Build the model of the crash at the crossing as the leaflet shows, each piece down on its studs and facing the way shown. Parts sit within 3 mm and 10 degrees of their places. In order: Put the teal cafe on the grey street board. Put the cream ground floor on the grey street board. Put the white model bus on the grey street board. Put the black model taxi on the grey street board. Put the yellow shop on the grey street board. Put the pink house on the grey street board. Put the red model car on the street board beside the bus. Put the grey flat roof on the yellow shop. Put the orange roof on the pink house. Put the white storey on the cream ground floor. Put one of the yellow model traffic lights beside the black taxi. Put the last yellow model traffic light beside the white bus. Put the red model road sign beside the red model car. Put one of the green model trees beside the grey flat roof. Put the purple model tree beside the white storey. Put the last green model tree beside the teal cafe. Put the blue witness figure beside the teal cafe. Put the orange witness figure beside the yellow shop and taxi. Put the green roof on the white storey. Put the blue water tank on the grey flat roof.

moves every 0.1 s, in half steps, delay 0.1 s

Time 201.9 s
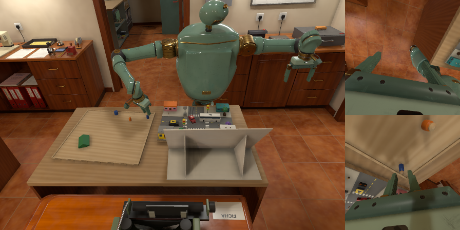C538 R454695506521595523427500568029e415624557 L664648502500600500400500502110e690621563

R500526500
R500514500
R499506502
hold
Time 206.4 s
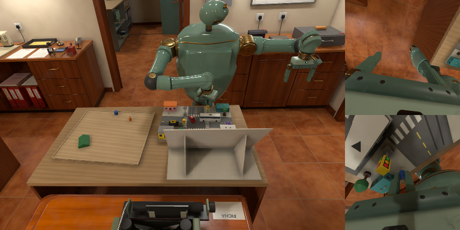C538 R550695518518595525419500558015e469639502 L664648502500600500400500502110e690621563

R500510500
R502508501
R501508502
R499510502
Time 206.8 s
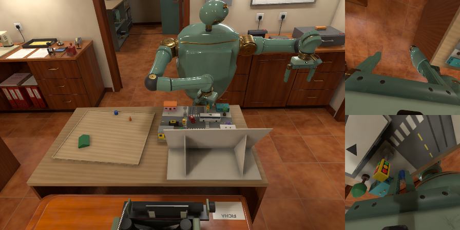C538 R551697518518595525419500558015e469640503 L664648502500600500400500502110e690621563

R499512502
R500512500
hold
hold
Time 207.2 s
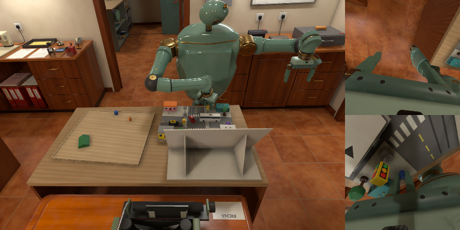C538 R550699519518595525419500558015e469641503 L664648502500600500400500502110e690621563

R499500502
hold
hold
hold
R500500500500500500515
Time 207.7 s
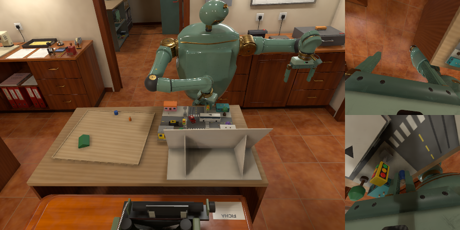C538 R550699519518595525419501558015e469641503 L664648502500600500400500502110e690621563

R500500500500500500514
hold
hold
R499494502
R499480502
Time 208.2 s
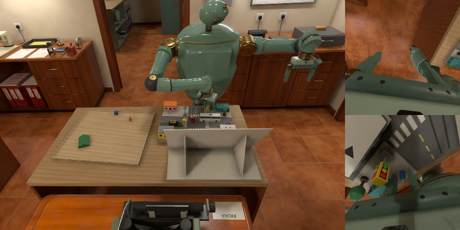C538 R550699519518595525419500558029e469641503 L664648502500600500400500502110e690621563

R500460500
R500436500
R500428500
R499442502502498501500
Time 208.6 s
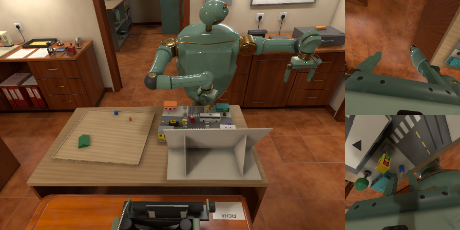C538 R550691519518595525419501558029e469636502 L664648502500600500400500502110e690621563

R499464502
R499484502
hold
hold
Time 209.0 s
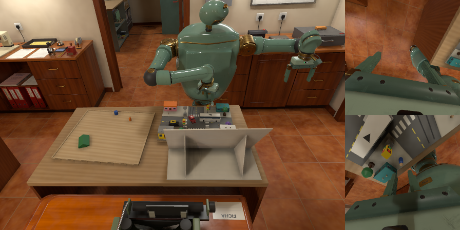C538 R550682519518595525418500557029e469631501 L664648502500600500400500502110e690621563

hold
B500494500
B500481500
B500467501
B500456501
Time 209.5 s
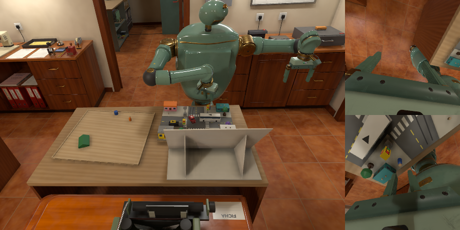C538 R548682519517595526418500557029e465631501 L662649502499600500400499502110e686621563

B500450501
B501448501
B501452501
B500461501
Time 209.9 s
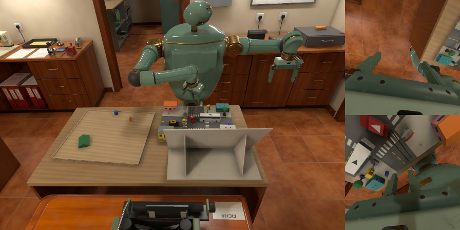C538 R527682519518595526418500557029e445631501 L640648503500600500400500502110e666621564

B500474501
R506498502
hold
hold
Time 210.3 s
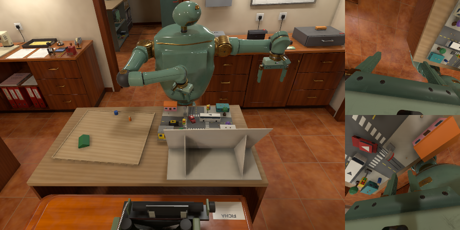C538 R515682520518595526418500557029e434631501 L628648504500600500400500502110e655621565

hold
hold
hold
hold
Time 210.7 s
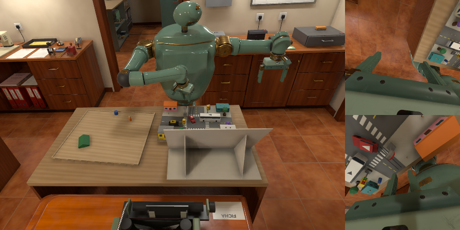C538 R515682520518595526418500557029e434631501 L629648504500600500400500502110e655621565

R492492500
R478484496498500501500
R451484491495498503500
R425488487495496505500
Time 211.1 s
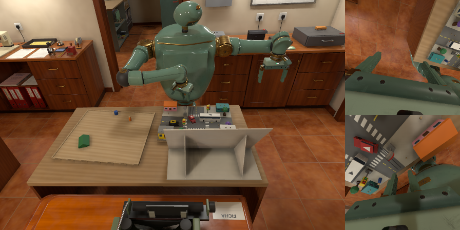C538 R514681519518595525418500557029e432630501 L629648504500600500400500502110e655621565

R408494482492496506500
R400498480492496506500
R396500479492496506500
R394500479490496508500
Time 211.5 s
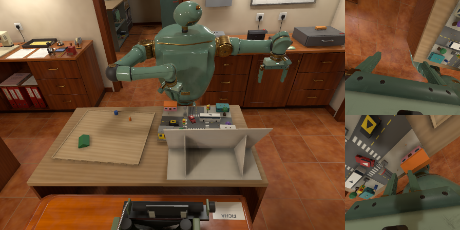C538 R496679516514597520416501555029e416625508 L629648504500600500400500502110e655621565

R396500479490496508500
R398502480492496508500
R396502479492496508500
R394500477490496508500
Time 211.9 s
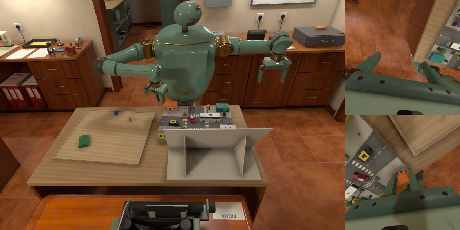C538 R474679511509599514415501552029e399620522 L629648504500600500400500502110e655621565

R396500479490496506500
R396502479492496506500
R396506477492496508500
R398512478490496508500
